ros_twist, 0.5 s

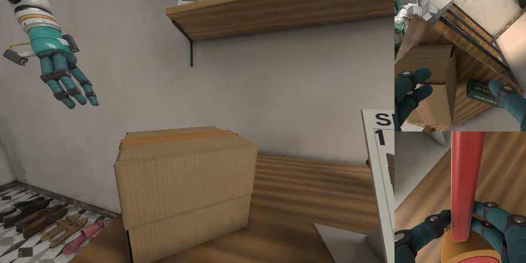R 391 -599 161, 2 47 -88, 98 17 11, 15, tips 0 -17 145, 12 16 146, -12 14 146. L 586 177 277, -2 -34 -94, 100 7 -5, 71, tips 0 45 146, 12 -44 147, -12 -43 147. Base. Head -12 14. Camera 200 -19 283, 95 -20 -24, -21 -98 0

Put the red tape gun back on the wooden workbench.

right_twist: {linear: {x: -0.010, y: -0.055, z: -0.047}, angular: {x: -0.28, y: -0.03, z: 0.32}}
right_gripper: {position: 0.000}
right_thumb: {thumb_x: 0.000, thumb_y: 0.000, thumb_z: 0.000}
right_index: {index_x: 0.000, index_y: 0.000, index_z: 0.000}
right_middle: {middle_x: 0.000, middle_y: 0.000, middle_z: 0.000}
left_twist: {linear: {x: 0.000, y: 0.000, z: 0.000}, angular: {x: 0.00, y: 0.00, z: 0.00}}
left_gripper: {position: 0.071}
left_thumb: {thumb_x: 0.000, thumb_y: 0.000, thumb_z: 0.000}
left_index: {index_x: 0.000, index_y: 0.000, index_z: 0.000}
left_middle: {middle_x: 0.000, middle_y: 0.000, middle_z: 0.000}
cmd_vel: {linear: {x: 0.000, y: 0.000}, angular: {z: 0.000}}
head: {pan: 0.00, tilt: 0.00}
